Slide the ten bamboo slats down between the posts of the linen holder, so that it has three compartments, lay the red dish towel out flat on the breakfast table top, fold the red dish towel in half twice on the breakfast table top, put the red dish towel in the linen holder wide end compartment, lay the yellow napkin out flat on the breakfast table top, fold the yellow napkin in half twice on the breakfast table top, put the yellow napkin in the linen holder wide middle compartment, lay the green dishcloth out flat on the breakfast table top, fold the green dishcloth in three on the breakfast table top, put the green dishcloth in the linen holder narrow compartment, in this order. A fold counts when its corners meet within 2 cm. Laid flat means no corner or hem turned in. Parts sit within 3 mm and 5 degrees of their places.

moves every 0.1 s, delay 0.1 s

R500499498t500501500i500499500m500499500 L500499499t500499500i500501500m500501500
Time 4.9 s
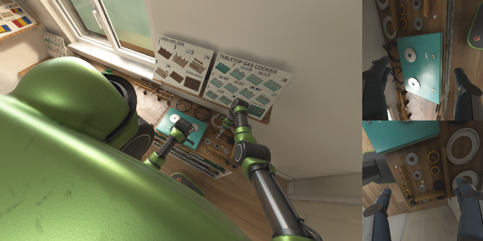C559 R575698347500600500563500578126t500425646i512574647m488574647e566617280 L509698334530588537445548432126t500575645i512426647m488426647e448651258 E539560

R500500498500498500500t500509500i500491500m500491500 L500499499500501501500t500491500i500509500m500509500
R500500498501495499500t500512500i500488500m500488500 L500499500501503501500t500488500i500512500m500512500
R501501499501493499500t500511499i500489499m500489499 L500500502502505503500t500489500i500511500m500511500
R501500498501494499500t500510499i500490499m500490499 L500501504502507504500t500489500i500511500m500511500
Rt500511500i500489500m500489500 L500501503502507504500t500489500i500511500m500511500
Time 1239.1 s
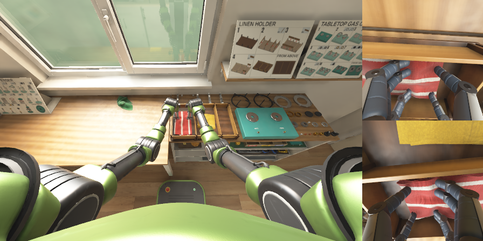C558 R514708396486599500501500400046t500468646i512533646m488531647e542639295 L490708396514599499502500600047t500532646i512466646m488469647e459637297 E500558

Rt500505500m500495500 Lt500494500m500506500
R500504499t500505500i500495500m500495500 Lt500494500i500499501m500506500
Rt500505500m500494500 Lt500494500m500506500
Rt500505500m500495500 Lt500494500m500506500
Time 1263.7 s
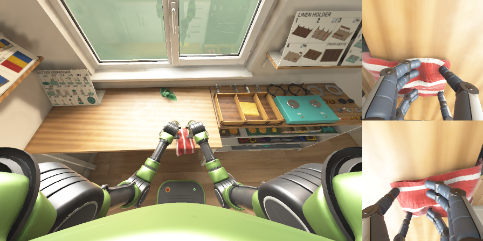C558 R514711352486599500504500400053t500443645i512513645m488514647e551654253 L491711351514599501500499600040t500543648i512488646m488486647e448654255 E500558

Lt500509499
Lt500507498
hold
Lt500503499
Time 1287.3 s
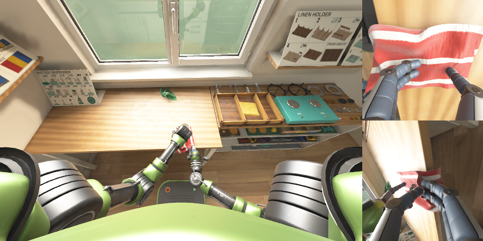C558 R517705320493570571492571430000t500495646i512506648m488505647e586646224 L506711345507600500500500600053t500557646i512488645m488486646e452653257 E500558

hold
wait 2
L499496498
L500491498
L500482498
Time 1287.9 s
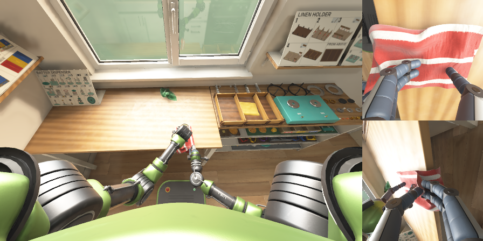C558 R517705320492570571493570429000t500495646i512506647m488505647e586646224 L506711345507600500500500600053t500557646i512487646m488486647e452653257 E500558

L499474498
L495469499500499499500
L490468501500499497500
L479469503500498495500
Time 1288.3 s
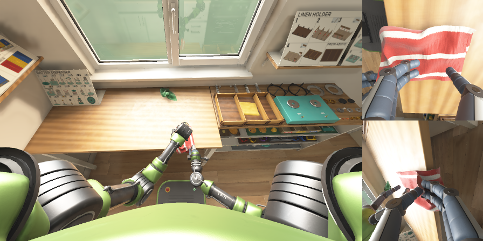C558 R517705320492570571493570429000t500495646i512506647m488505647e586646224 L506703344507600501499500600054t500557646i512486647m488486647e451653257 E500558

L467471505500498495500
L453474506499497494500
L446477507499497495500
L448480508500497495500
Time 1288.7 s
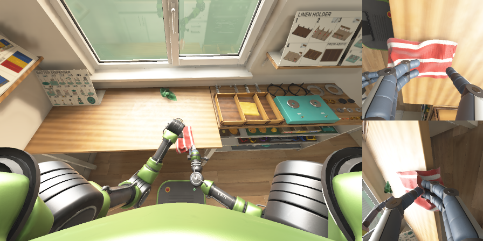C558 R517705320492570571493570429000t500495646i512506647m488505647e586646224 L496694346513599500497500600054t500557646i512486647m488486647e448654254 E500558

L456483507
L471488505500499498500
hold
hold
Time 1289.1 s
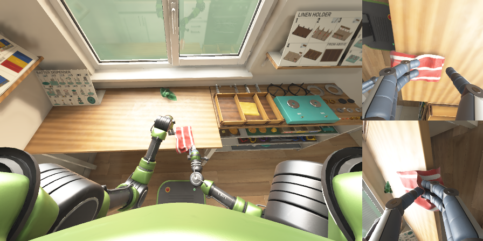C558 R517705320492570571493570429000t500495646i512506647m488505647e587646224 L483689348517598500495500600054t500557646i512486647m488486647e446654252 E500558

hold
hold
R499496502498500500500 L497498501t500496500i500486500m500486500
R499492506497500500500 L493497503t500488500
R499485512495500500500 L488495504500499499500t500488500m500489500
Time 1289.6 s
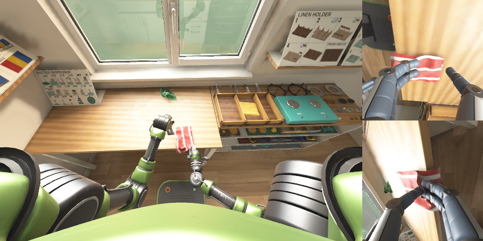C558 R517705320492571570493570429000t500495646i512506647m488505647e586646224 L482689349517598500495501600056t500556646i512483647m488483647e445654252 E500558

R500481517493499500500 L484493505t500488500
R500476520492499500500 L482492506500499498500t500488500
R500474522492499500500 L483491507t500488500
R500471523492499500500 L483491508500499498500t500488500
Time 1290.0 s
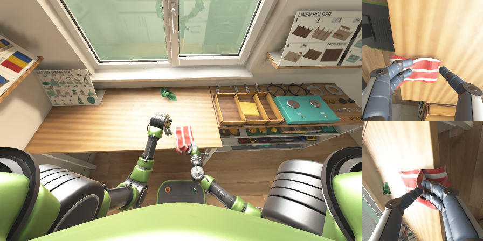C558 R517700325492575565493565424000t500495646i512506647m488505647e583646220 L478687350518598500494501600052t500541646i512472647m488472647e445654253 E500558

R500469523493499500500 L484491509t500498499i500502499m500502499
R500468524494499500500 L485491509500499498500t500497500i500500501m500500499
R500467526494499500500 L486490509t500497500i500502500m500502500
R501466528495499500500 L487490508t500492499i500504499m500504499
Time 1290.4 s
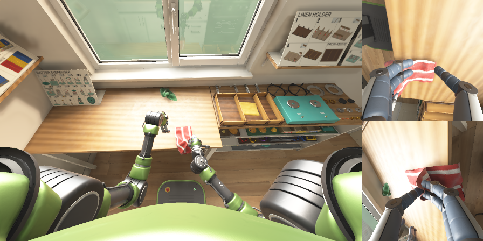C558 R518692331492580559493559419000t500495646i512506647m488505647e576648219 L473685353520598500493501600043t500533645i512473646m488473646e445654255 E500558

R502465529495499499500 L487489508500499499500t500499500i500500499m500500501
R503463530496499499500 L487489509t500501500i500498500m500498500
R502462532496499499500 L488489509500499498500t500502501m500497501
R503461532496499499500 L489490510m500498500
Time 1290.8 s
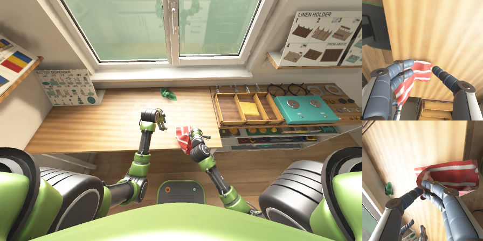C558 R518681341492584554495553416000t500495646i512506647m488505647e568651224 L469681356522598500493501600038t500529645i512474646m488474646e445654257 E500558

R504460532495500499500 L490490510
R505459530495500499500 L491490510500499499500
R505459528496500499500 L492490509500499499500
R505458526497499499500 L494490508500499498500
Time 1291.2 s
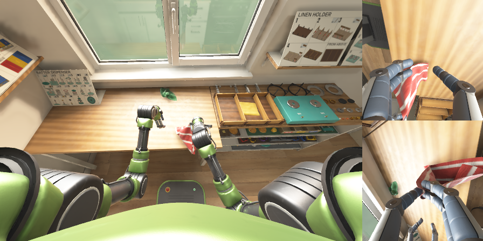C558 R519669352492587549495549413000t500495646i512506647m488505647e559654234 L465678360523597500492502600040t500530646i512472646m488472646e445653261 E500558

R505457524497499499500 L496490507
R505455523 L496490506500500498500
R503454521498499499500 L496491505500500498500
R503453520 L495491504500499497500
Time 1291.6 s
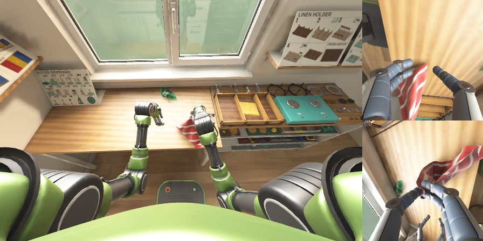C558 R521655360492588546497546411000t500495646i512506647m488505647e553654247 L464676362525597500491502600040t500529646i512472646m488472646e445652264 E500558

R503453518 L495490505
R503453517498500500500 L495490505500499498500
R503453517498499500500 L496490505500500498500
R502453517498499499500 L498491505500500498500
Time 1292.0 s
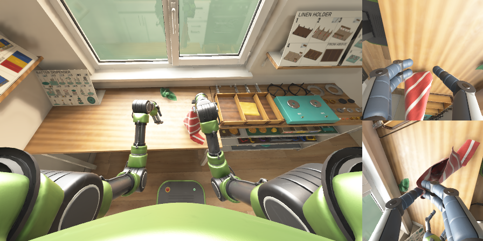C558 R522641366492589545497545411000t500495646i512506647m488505647e548653261 L462673364528596501490502600040t500529646i512472646m488472646e445652266 E500558

R501454516 L499491504500500497500
R501460513499500499500 L499492504
R501467510 L500494502
R501478505499500500500 L500496501
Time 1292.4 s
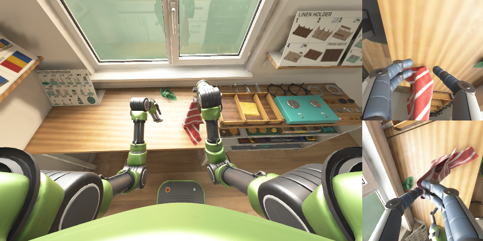C558 R522627371493590543498543410000t500495646i512506647m488505647e544648276 L462670365530595500490503599040t500529646i512472646m488472646e444651268 E500558

R501488502
hold
hold
hold
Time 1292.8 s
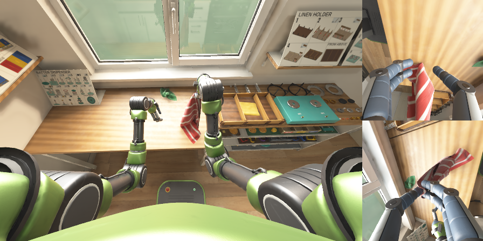C558 R522622373493590542498542409000t500495646i512506647m488505647e542646282 L462669366531595500490503599040t500529646i512472646m488472646e444651269 E500558

hold
hold
hold
R500498499 L501498499
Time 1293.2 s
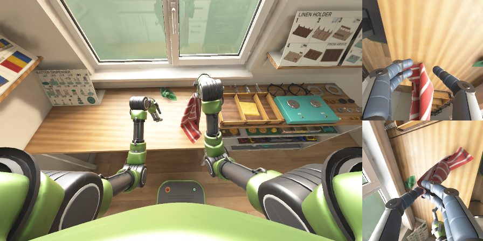C558 R522622373493590542498542409000t500495646i512506647m488505647e542646282 L462669366531595500490503599040t500529646i512472646m488472646e444651269 E500558

R500493499e500493501 L501493499e500494500
R500484499e500485501 L501484499e500485500
R500475499e500476502 L500474499e500477501
R500467498e499471504 L500467498e500472503
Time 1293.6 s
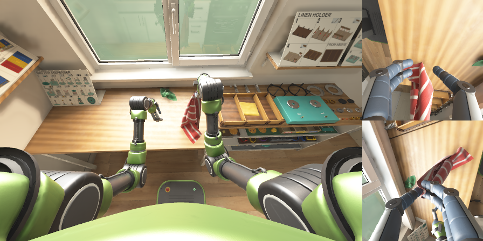C558 R522621373493590542498542409000t500495646i512506647m488505647e542646282 L462669366531595500490503599040t500529646i512472646m488472646e444651269 E500558

R500466498e499470504 L500466498e500471503
R500467498e499470504 L500467499e500471502
R501470499e500471502 L500470499e500471502
R501471499e500471501 L500471500e500471501
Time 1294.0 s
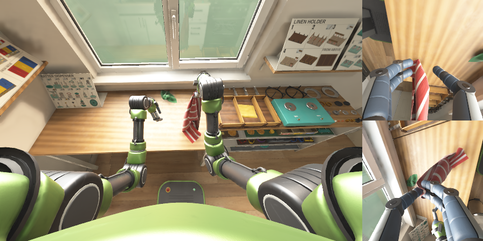C558 R522620373493590542498542409000t500495646i512506647m488505647e542645283 L462668366531595500490503599040t500529646i512472646m488472646e444651270 E500558

R501472499e501471500 L500472499e500471500
R500475499e501473497 L500475499e500471499
R500483499e502479495 L501483499e500478498
hold
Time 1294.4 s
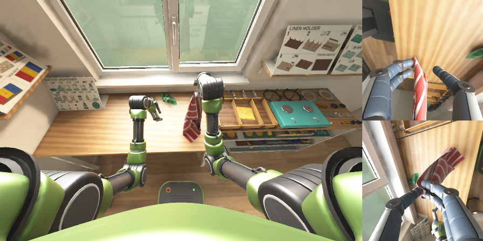C558 R522620373493590542498542409000t500495646i512506647m488505647e542644283 L462668366531595500490503599040t500529646i512472646m488472646e444650270 E500558

hold
hold
L500499499
hold
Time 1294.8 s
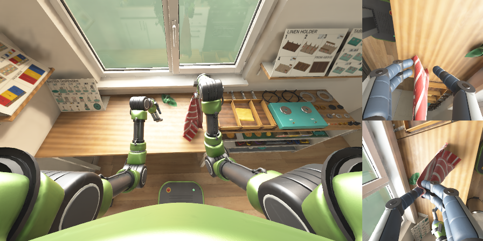C558 R522622373493590542498542409000t500495646i512506647m488505647e542646282 L462669366531595500490503599040t500529646i512472646m488472646e444651269 E500558

hold
hold
hold
hold
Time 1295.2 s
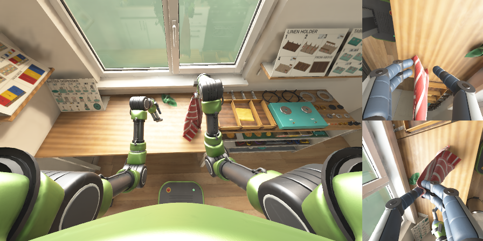C558 R522622373493590542498542409000t500495646i512506647m488505647e542646282 L462669366531595500490503599040t500529646i512472646m488472646e444651269 E500558

hold
hold
hold
hold
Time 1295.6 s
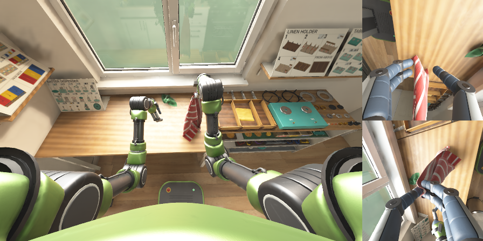C558 R522622373493590542498542409000t500495646i512506647m488505647e542646282 L462669366531595500490503599040t500529646i512472646m488472646e444651269 E500558

hold
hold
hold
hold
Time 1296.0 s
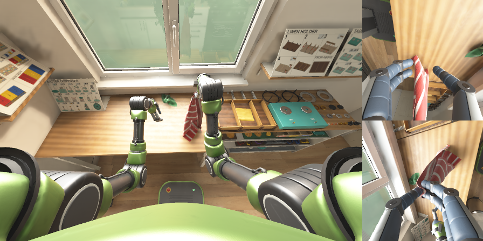C558 R522622373493590542498542409000t500495646i512506647m488505647e542646282 L462669366531595500490503599040t500529646i512472646m488472646e444651269 E500558

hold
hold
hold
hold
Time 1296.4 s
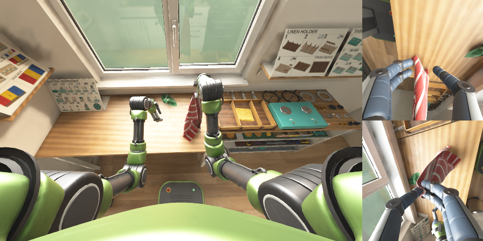C558 R522622373493590542498542409000t500495646i512506647m488505647e542646282 L462669366531595500490503599040t500529646i512472646m488472646e444651269 E500558

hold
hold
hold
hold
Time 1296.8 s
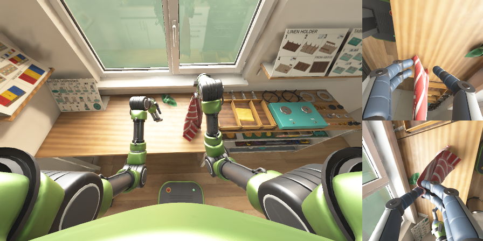C558 R522622373493590542498542409000t500495646i512506647m488505647e542646282 L462669366531595500490503599040t500529646i512472646m488472646e444651269 E500558

L503499498501500497500t500497499i500501500m500501500
L506498498501501493500t500495499i500504500m500505500
L510497496502502488500t500495500
L513497495502503485500t500498500i500501500m500501500
L516498494502503482500t500494499i500504499m500504499
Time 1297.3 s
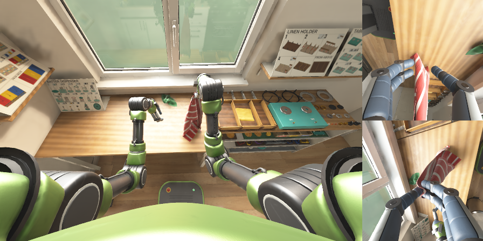C558 R522622373493590542498542409000t500495646i512506647m488505647e542646282 L463669366536593501491502600033t500525645i512475646m488475646e444651268 E500558

L518498495502504481500t500498500i500501500m500501500
L521499495503504480500t500495498i500504499m500504499
L522500495503504480500t500502501i500500501m500500501
L523500495502502480500
